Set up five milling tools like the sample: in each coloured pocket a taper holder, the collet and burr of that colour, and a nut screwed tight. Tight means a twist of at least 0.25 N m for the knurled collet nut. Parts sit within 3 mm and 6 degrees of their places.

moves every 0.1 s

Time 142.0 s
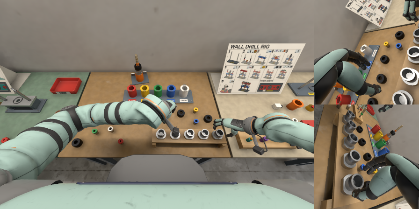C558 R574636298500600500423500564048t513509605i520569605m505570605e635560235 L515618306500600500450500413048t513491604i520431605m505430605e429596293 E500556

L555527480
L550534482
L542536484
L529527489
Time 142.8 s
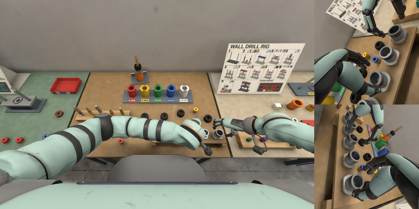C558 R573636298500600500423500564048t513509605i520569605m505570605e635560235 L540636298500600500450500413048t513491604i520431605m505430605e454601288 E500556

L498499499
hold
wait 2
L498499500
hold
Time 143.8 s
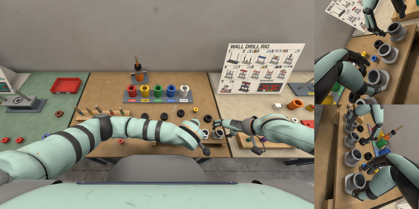C558 R573639298500600500423500564048t513509605i520569605m505570605e635562235 L539639298500600500450500413048t513491604i520431605m505430605e453602288 E500556

R498517499t500506500i500497500m500497500 L499517499t500494500m500503500
R498512499t500502500i500498500m500498500 L499513499t500498500m500502500
R498506499t500505500i500495500m500495500 L499507499t500495500i500505500m500505500
Rt500504500i500495500m500495500 Lt500496500m500505500
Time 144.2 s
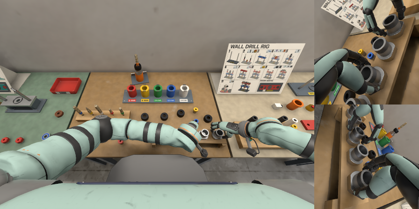C558 R573644298500600500423500564039t513513605i520565606m505566605e634568235 L539644298500600500450500413040t513487605i520434605m505434605e452603287 E500556

Ri500495500m500495500 Li500505500m500505500
Rt500504500i500495500m500495500 Lt500496500i500505500m500505500
Rt500504500i500495500m500495500 Lt500496500i500505500m500505500
Rt500499500i500494500m500495500 Lt500501500i500505500m500505500
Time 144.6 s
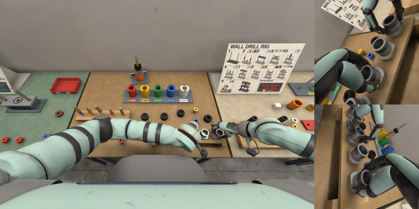C558 R573644298500600500423500564031t513516605i520560606m505560605e634568235 L539644298500600500450500413031t513484605i520440606m505440605e452603287 E500556

Ri500494500m500498500 Li500506500m500505500
Rt500509498i500496499m500497499 Lt500493499i500504499m500503499
Rt502523494i499492497m500492497 Lt501479495i499508498m500507497
Rt503531490i498488496m499488495 Lt503468489i498513495m499512494
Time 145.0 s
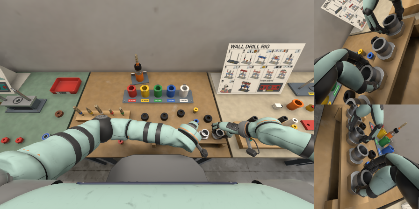C558 R573644298500600500423500564028t513518604i520558605m505559605e634568235 L539644298500600500450500413028t512483604i520442605m505442605e452603287 E500556

Rt502528491 Lt504467488i498515495m499513494
R499497499t502528491i498486496m500487495 L499497499t504467488i498516495m499515494
R499491499t502528490m500486495 L499490500t503475492i499513496m500511496
R498481499t503529490i498485495e503488499 L499480500e503495504
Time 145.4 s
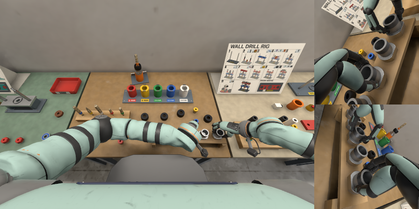C558 R573642297500600500423500564027t513519604i520558605m505558605e634566234 L539642298500600500450500413027t512482604i520442605m505442605e452603287 E500556

R498466500t503531488i498483495m500485494 L498464500501500500500t504473491i498515496m500512496e505493505
R496455501 L495451501t504470489i498516495m500514495e505493505
R488452508 L488452508t504468488i498517495m500515494e498493508
R480458517t503531488 L479461518e488492511
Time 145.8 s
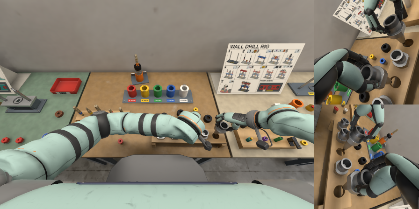C558 R570625301500600500423500564027t513519604i521558606m506558605e635554238 L535624301500600500450500413027t513481604i521442605m506442605e452600290 E500556

R472474528 L468475529e474491513
R464487536 L460488537e462489512
R459493541 L456495540e456488510
R457495542 L455496541
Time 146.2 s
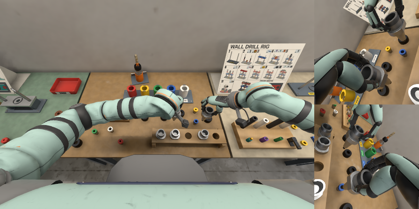C558 R554621317500600499423500564027t513519604i521558606m506558605e630570253 L518621317500600500450500413027t513482604i521442605m506442605e436596294 E500556

R457496540 L454496540
R458495540501500500500 L454496539
R458495540 L455497539500499500500
R458496540 L456497540
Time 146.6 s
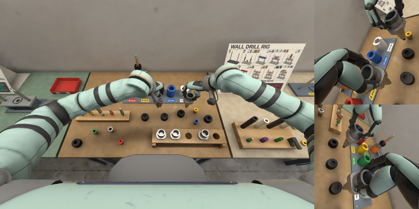C558 R536620335500600499423501564027t512519604i521558606m506558605e615581276 L499621336500600500450500413027t513482604i521442605m506442605e418590294 E500556

R459497541 L455496540
R459497542 L455496540
R458496541 L455497540
R459496540 L456497539
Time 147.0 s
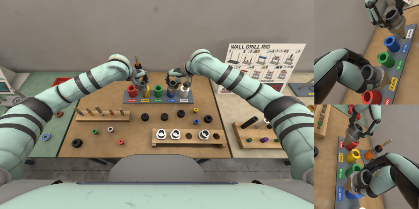C558 R518620354501600499423501564027t512519604i521558606m506558605e596583293 L479621354500600499450500413027t513481604i521442605m506442605e407584292 E500556

R461497539 L457496538
R465499536 L460497536
R473507527t505531488i497483494 L468505528
R482516518502500501500 L478514519
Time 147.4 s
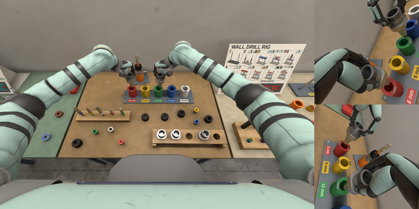C558 R503623369501600499423501563027t513519604i520558606m506558605e576580302 L463623369500600500451500413027t513481604i521442605m506442605e404580292 E500556

R492524510 L489524508
R499528503501500500500 L498529501
R502524498 L502523498
R503515498 L502514497
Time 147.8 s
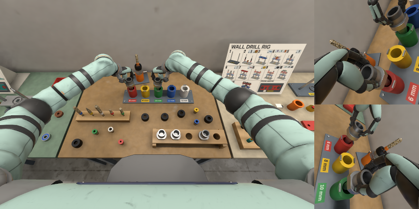C558 R501635371501600499422501563027t514519604i520558605m506558605e568584302 L460635371500600500451500413027t513482604i521442605m506442605e406585291 E500556

R503505498 L502505497
L502499497
hold
hold
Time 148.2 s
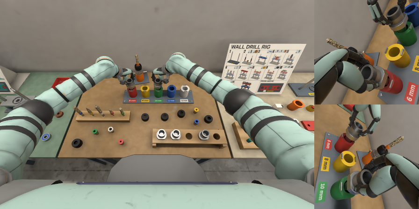C558 R502636371500600500422501563027t514519604i520558605m506558605e568585301 L461637371500600500451500413027t513482604i521442605m506442605e407586291 E500556

R502498498 L501497498500502501500
R503500498 L500499498500503501500t505468488i497517494
R502504498 L501503498500502500500
R501508498 L501508498
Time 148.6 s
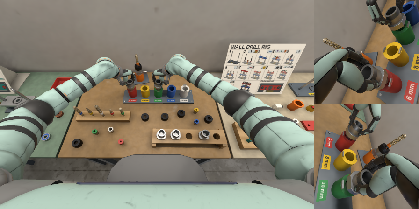C558 R502639371500600500423501563027t514519604i520558605m506558605e567586301 L461639371500600500448500415027t515482605i520442605m506443605e407586291 E500556

R501507497 L501508498
R501505497 L501505498
hold
L500498498
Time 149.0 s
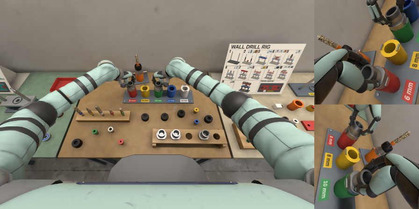C558 R502642371500600500423501563027t514519604i520558605m506558605e566587300 L461642371500600500448500415027t515482605i520442605m506443605e408588290 E500556

hold
Rt502531488
R501495498 Lt502468487
hold
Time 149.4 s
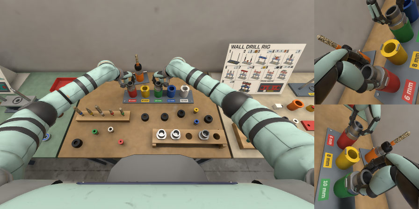C558 R502642371500600500423501563027t514519604i520558605m506558605e566587300 L461642371500600500448500415027t515482605i520442605m506443605e408588290 E500556

hold
hold
R500496498500499500500t502527491i498486495m499487495 L501496498500501500500t501472490i498515495m499512495
R500500499500498500500t501512497i499494498m500494498 L501498498500502500500t500488497i499506498m499505498
Rt500499500i500501500m500501500 Lt500501500i500499500m500499500
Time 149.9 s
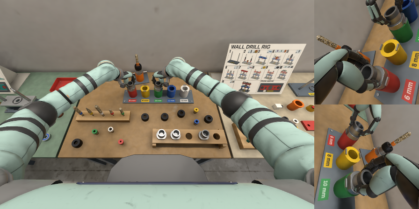C558 R502642371501600500422501562027t513518604i520558605m505558605e566587300 L461642371500600500447500415027t515482604i520442605m506443605e408588290 E500556

Lt500501500i500499500
Rt500499500i500502500m500502500 L500497499t500502500i500499500m501499500
R501496498t500499500i500502500m500502500 L500496499t500502500i500498500m500498500
R501490498500501500500t500496500i500505500m500505500 L500490498500499500500t500504500i500496500m500496500
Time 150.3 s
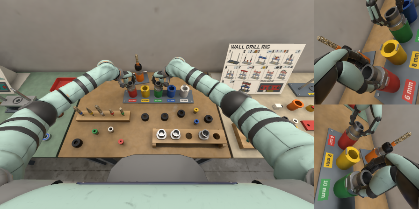C558 R502642371500600500421501562032t513516605i520560605m505560605e566587301 L461642371500600500447500416032t515484605i520439605m506441605e408587291 E500556

R502483496t500491499i500509500m500509500 L500483495t499508500i500491500m500490500
R504476487t500493500i500509500m500509500 L500479484m500491500
R506473476500499501500t499496500i500506500m500505500 L499480472500502500500t498500500i500499500m499498500
R511482461500498501500 L497488456500504500500
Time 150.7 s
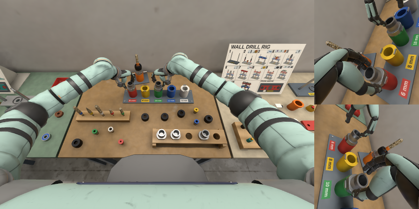C558 R503633366500600500422500562048t513508604i520569605m506570605e574586300 L460634365500600500446500416047t514491605i520431606m506431606e402585288 E500556

R515492448500497500500 L496495443500505500500t499496500
R517497440499496500500 L496498437500505500500
R517499438499496500500 L496499435499505500500
R517500437499496500500 L495501435499506500500
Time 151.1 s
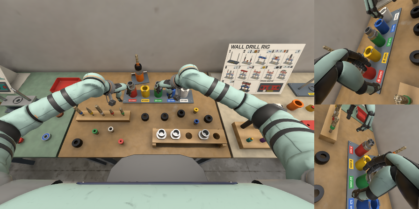C558 R510631342500600501419499558049t513508605i520570605m506570605e592591290 L458633339499600501440501420040t513487605i520434606m505434605e388586273 E500556

R518500438499496500500 L495504435499506499500i500501500
R518500438498496500500 L495513435498506499500
R517501437498495500500 L495524435498506500500
R516504442499496500500 L496534440499505500500
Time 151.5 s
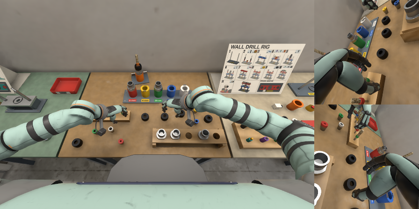C558 R518631315500600501415499553049t513508605i520570605m506570605e607593276 L456639311500600501434501425040t513487605i520435606m505434605e378586254 E500556

R514507449499497499500 L497538446499505500500
R510510463499497499500 L497529461
R506512478 L498518477500502500500
R503507490499499500500 L499509489
